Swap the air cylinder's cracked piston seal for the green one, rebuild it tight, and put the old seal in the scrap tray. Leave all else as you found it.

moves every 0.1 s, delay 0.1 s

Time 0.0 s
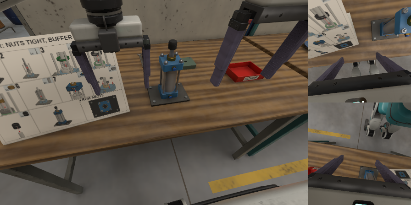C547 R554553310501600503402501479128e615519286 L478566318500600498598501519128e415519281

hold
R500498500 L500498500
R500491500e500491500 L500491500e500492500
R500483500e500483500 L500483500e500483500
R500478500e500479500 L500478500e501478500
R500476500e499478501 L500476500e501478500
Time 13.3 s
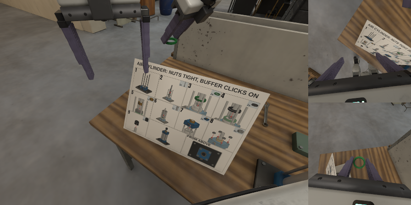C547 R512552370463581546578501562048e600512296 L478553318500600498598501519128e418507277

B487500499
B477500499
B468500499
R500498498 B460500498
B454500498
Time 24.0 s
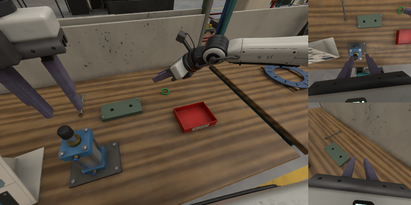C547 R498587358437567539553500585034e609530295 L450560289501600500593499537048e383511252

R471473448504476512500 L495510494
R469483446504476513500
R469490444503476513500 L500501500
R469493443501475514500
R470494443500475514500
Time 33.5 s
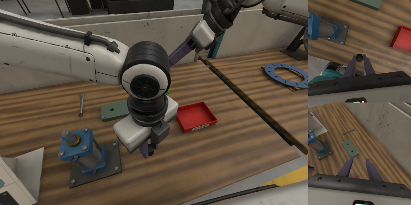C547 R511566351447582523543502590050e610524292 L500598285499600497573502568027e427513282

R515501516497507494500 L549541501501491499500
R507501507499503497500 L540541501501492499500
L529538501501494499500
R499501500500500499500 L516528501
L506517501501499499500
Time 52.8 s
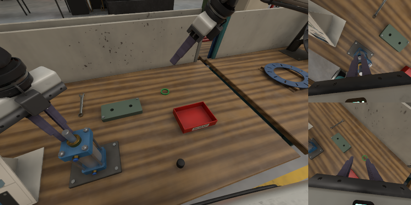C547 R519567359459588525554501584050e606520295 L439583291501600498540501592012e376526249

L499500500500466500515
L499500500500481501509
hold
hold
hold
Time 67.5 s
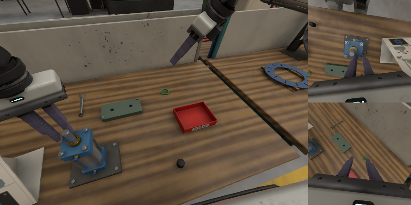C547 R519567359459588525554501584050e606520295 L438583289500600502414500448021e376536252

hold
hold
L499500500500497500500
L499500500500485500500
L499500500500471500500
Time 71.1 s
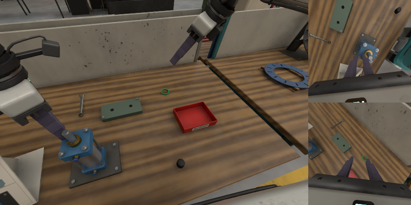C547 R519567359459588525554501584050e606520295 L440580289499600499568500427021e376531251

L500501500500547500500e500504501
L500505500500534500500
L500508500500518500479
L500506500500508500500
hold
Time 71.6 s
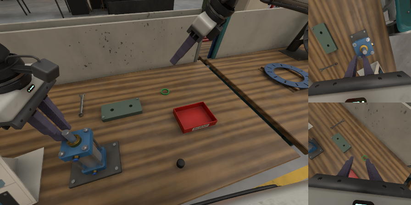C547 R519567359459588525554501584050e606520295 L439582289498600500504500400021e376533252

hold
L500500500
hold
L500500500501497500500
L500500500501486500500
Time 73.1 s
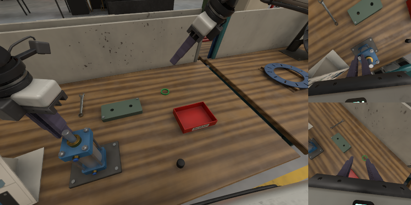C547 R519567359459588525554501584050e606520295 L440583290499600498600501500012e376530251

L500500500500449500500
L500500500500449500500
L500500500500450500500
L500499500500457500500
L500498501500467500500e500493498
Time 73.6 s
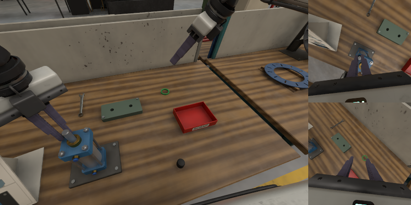C547 R519567359459588525554501584050e606520295 L439583291501600498556501583012e376527250

L500498501500482500500
L500499500
hold
hold
hold
hold
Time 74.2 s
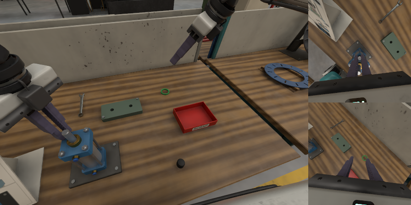C547 R519567359459588525554501584050e606520295 L439582291501600499528501596012e376525250

hold
L500500499
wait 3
L500493500
L501484499
L505472498501505500500
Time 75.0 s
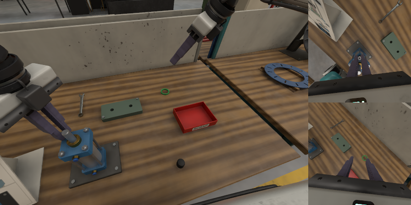C547 R519567359459588525554501584050e606520294 L439581291501600498528501596012e376525249

L510465497500512500500
L519468495500524500500
L527477493500535500500
L533490490499543500500
L537503487499548500500
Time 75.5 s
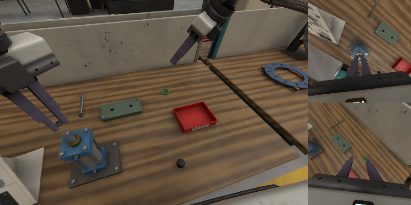C547 R519567359459588525554501584050e606520295 L447565288501600499560500580012e382518255

L538519487500549500500e521506526
L538531488500549499500e522512526
L539541487499550499500
L538546487500549499500
L536547488500547499500
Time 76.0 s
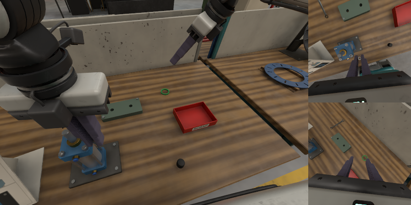C547 R519567359460588525554501584050e606520295 L469578281499600498600501498012e395523270

L533546489500544499500
L525547491500534499500
L517548494501522499500
L509548496501511499500
L503547497
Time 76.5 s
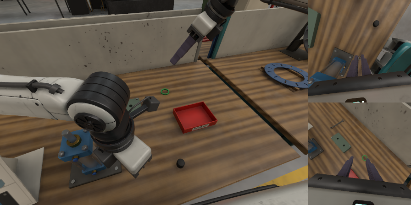C547 R519567359459588525554501584050e606520295 L484604274498600499574501433012e409540281

L500542498e500522498
L499535500e500516498
L500525500
L500516500500500500500
L500509500
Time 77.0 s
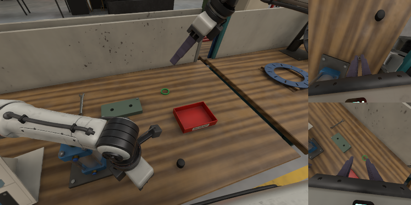C547 R519567359459588525554501584050e606520295 L485625273499600499572500431012e410551281

L500504500
L500501500
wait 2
L500500500500500500515
L500500500500500500511
hold
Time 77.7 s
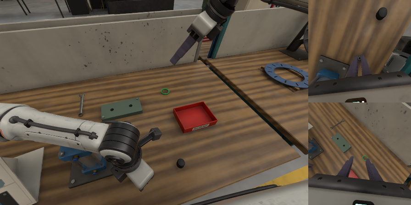C547 R519566359459588525554501584050e606520295 L485628273499600499572501431012e410552281

hold
hold
hold
L500496500
L499488500
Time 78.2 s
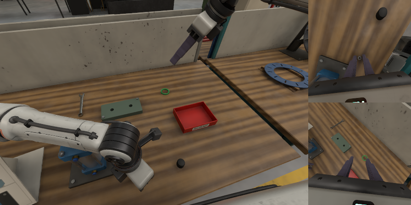C547 R519566359459588525554501584050e606520295 L485627273498600499572500431023e410552281

L499474500
L499458500
L495448501500505500503
L486444503500513500500
L476444506499523500500
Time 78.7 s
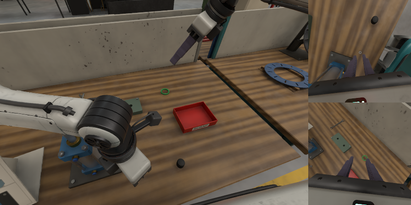C547 R519567359459588525554501584050e606520295 L483607274499600500568501427023e408543281

L466446508499533501500
L459451510500541501496
L456457511500545501500
L460469510500541501500e470489473
L469484507499531501500e477486476
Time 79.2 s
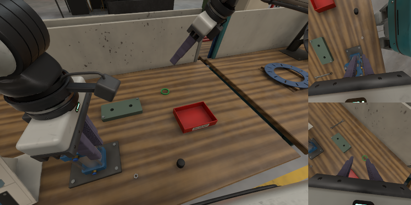C547 R519566359459588525554501584050e606520295 L463580278499600501506501400022e391531269

L480495504500519501500e485488482
L492501502e494491491
L498503501e499494497
hold
L500501500500500500500
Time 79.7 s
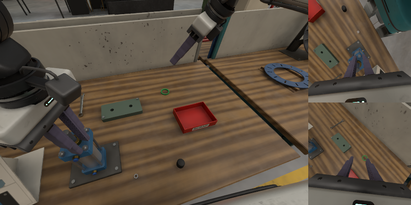C547 R519567359459588525554501584050e606520295 L455579279499600501482501402022e384526261

L500500500
hold
L500502500
L500507500
L500510501
L500511501
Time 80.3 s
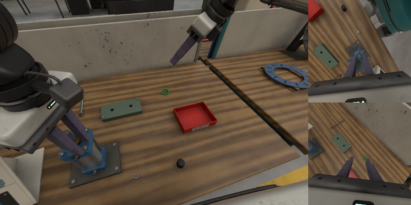C547 R519567359459588525554501584050e606520295 L455581280499600501482501402022e384527261

L500510500
L500507499
hold
hold
L500500501500500500478
hold
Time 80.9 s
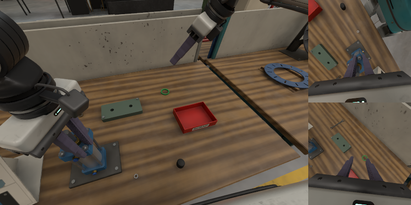C547 R519567359459588525554501584050e606520295 L456584279499600501482501402022e384529261

hold
hold
hold
hold
L500500500500487500500
L500500500500472500500
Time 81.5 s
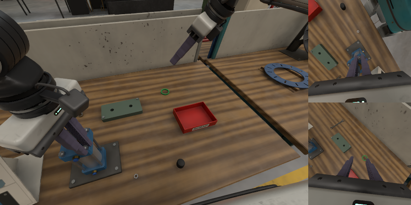C547 R519567359459588525554501584050e606520295 L456584280499600501482501402012e384529261

L500500500500461500500
L500500501500453500500e501491498
L500500501500450500500
L500500500500449500500
L500500500500449500500e500491497
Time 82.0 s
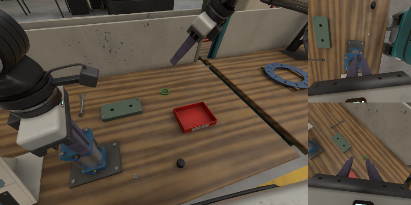C547 R519567359459588525554501584050e606520295 L456584280498600500554501416012e384526261

L500500501500449500500
L500500501500449500500
L500500501500448500500
L500500501500448500500e500489496
L500500501500449500500
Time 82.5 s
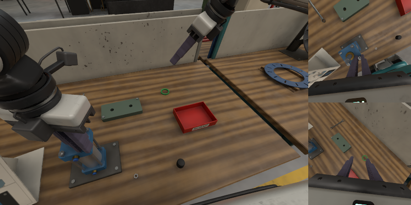C547 R519567359459588525554501584050e606520295 L456584281499600498600501499012e384522259

L500500501500449500500
L500500501500449500500
L500500500500449500500
L500500500501450500500e501489496
L500500500500458500500
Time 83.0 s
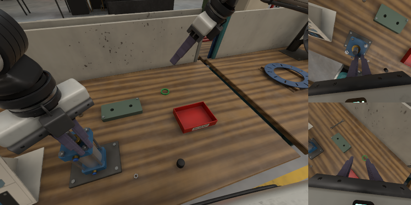C547 R519567359459588525554501584050e606520295 L456584282501600498556501583012e384517257

L500500501500468500514
L500500501500482500509
L500500501500494500500
hold
L500500500500503500500
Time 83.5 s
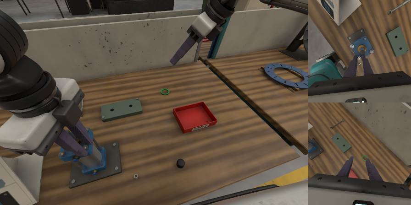C547 R519567359459588525554501584050e606520295 L455584282502600499510501600021e384514256

L500498499500514500500
L500495500500527500500
L499493500500540500500e500502500
L499493500500550500500e500504501
L500495500500553500500e500507503
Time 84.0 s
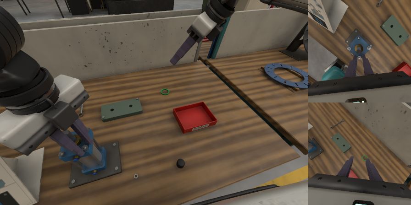C547 R519567359459588525554501584050e606520295 L455582282501600499547501588021e384515256

L500498500500553500500e500508504
L500499500500553500500
L500500499500554500500
L500500500500554500500
L500500500500553500500
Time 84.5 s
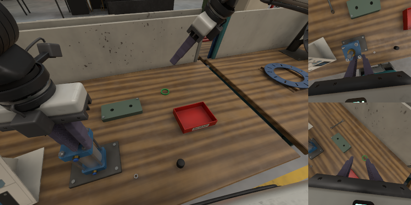C547 R519567359459588525554501584050e606520295 L456581281500600498600500506021e384520258

L500500500500553500500e501506503
L500500500501554500500
L500500500501554500500
L500501500500553501500
L500501500500553501500
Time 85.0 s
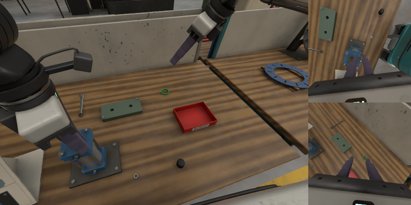C547 R519567359459588525554501584050e606520295 L456580280499600500557500418021e384525260

L500500500500553500500e501505502
L500500500500553500500
L500501500500553500500
L501505500500554500500
L501508500500552500500
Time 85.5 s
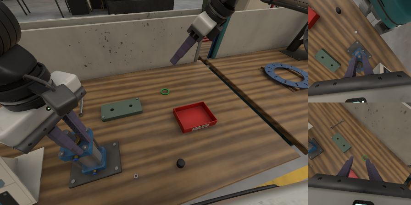C547 R519567359459588525554501584050e606520295 L455581280499600501459500409021e384530262

L500508500500544500500e498503499
L499506500500534500479e497493496
L499503500501519500500
hold
L500500500500501500500
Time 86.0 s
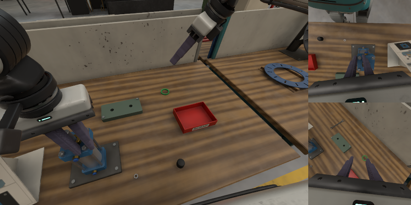C547 R519567359459588525554501584050e606520295 L454584280500600502409500458021e384532262

hold
hold
L500500500500497500500
L500500500500486500500
L500500500500473500500
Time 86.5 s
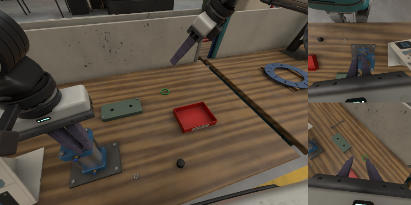C547 R519567359459588525554501584050e606520295 L455584280500600502409501458012e384532262

L500500500500460500500
L500500500500451500500e499490497
L500500501500447500500
L500500501500446500500
L500500501500446500500
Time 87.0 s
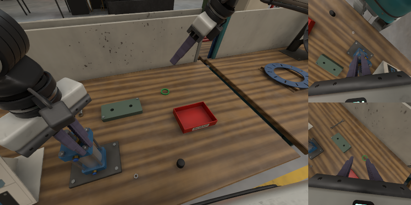C547 R519567359459588525554501584050e606520295 L455584280498600501465501406012e384528261

L500500501500447500500
L500500501500447500500e500490497
L500500501500446500500
L500500501500446500500
L500500501500447500500
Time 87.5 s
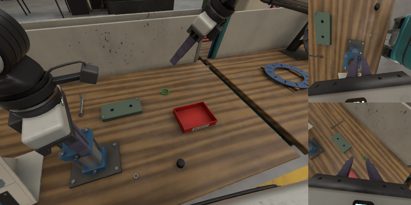C547 R519567359459588525554501584050e606520295 L456584280498600499562500422012e384524260

L500500501500447500500e500490496
L500500501501446500500
L500500501501446500500
L500500501500447500500
L500500501500447500500e501489496
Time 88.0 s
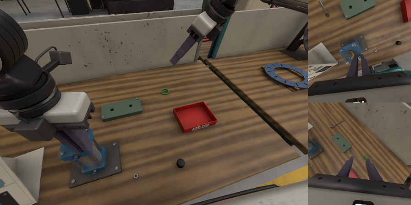C547 R519567359459588525554501584050e606520295 L456584281500600498599501513012e384519258

L500500501500447500500
L500500501500447500500
L500500501501448500500
L499500501501455500500e502489496
L499500501500466500500
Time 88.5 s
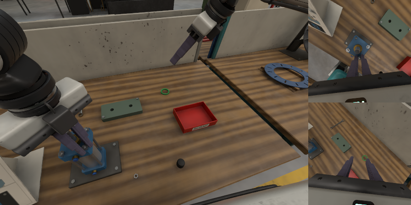C547 R519566359459588525554501584050e606520295 L456584282501600499541501591012e384514256

L499500501500481500500
hold
hold
L499500501500500501515
L499500501500500500509
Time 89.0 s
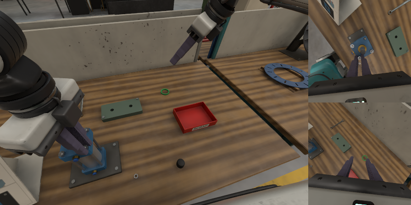C547 R519567359459588525554501584050e606520295 L455584282502600499510501600012e385512255

L499500501500501500500
hold
hold
hold
L500500500500502500500
